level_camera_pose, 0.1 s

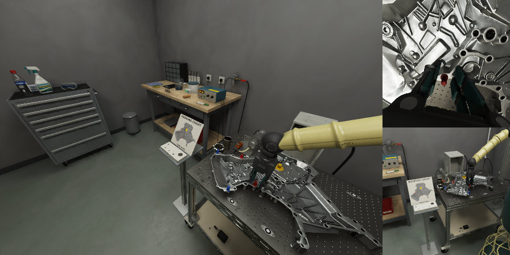R 322 540 397, 0 100 0, 69 0 -72, 33. Base. Camera 616, 0 52 85, 100 0 0
R581635349500600500569500428033 B500500500

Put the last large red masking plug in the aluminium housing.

R581634349500600500569500428033
